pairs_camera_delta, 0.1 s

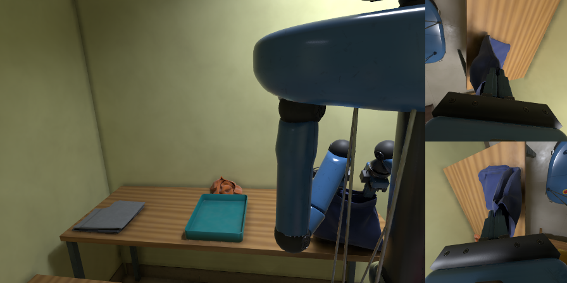R 579 192 986, 12 71 69, -15 70 -69, 4. L 457 187 1008, 18 70 69, 12 -71 69, 6. Base. Camera 746, -7 -96 -25

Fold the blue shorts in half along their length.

R: position x=+0 y=+0 z=+0 rotation rx=+0.1 ry=+0.0 rz=+0.0 grip=-4 | L: position x=+0 y=+0 z=+0 grip=-2 | base forward=+14 left=+4 turn_left=-0.1
